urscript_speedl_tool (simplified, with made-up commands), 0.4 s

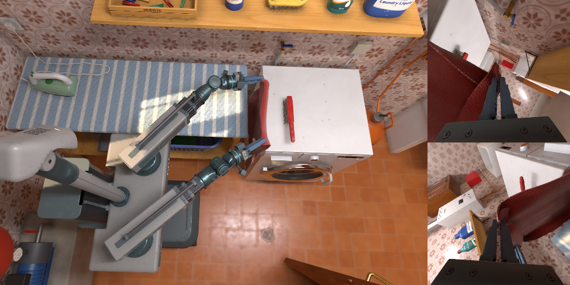R 246 1129 400, 82 16 55, -43 81 40, 6. L 253 1130 719, 96 17 23, 3 -86 52, 5. Camera 1400, 2 95 33, 100 -2 0

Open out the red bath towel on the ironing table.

right: speedl(in_tool([0.057, 0.079, 0.014, 0.00, 0.00, 0.00]), a=5)
right: rq_move(234)
left: speedl(in_tool([0.048, -0.087, 0.014, 0.00, 0.00, 0.00]), a=5)
left: rq_move(255)
